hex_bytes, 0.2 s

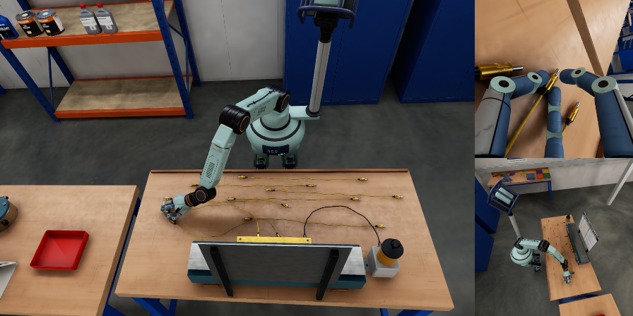R -462 1292 745, -84 54 1, -26 -42 87, 16, tips 0 -15 146, 15 8 146, -13 9 147. Base. Camera 1310, -8 78 62, 100 10 0

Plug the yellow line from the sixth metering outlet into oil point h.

800800800800800800EBF8008008007FA7FD7F48047F87F4800800800
